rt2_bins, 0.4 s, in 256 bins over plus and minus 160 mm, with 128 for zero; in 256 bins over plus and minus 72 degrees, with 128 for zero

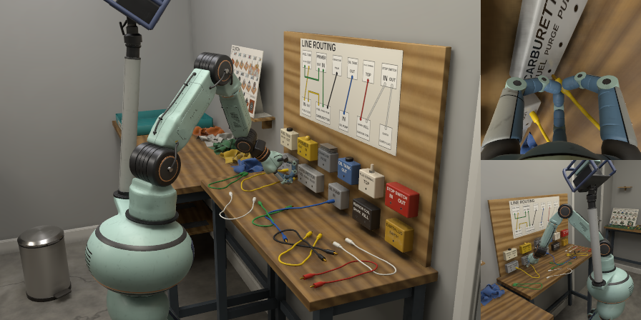R 547 215 46, 72 -10 -69, -68 9 -72, 7, tips 0 -8 129, 12 4 131, -13 3 131. Base. Camera -287 -1497 714, 33 90 -29, 94 -35 -2

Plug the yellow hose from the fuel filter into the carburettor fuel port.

0 135 126 127 129 129 127 255 128 128 128 128 128 128 128 128 128 128 128 128
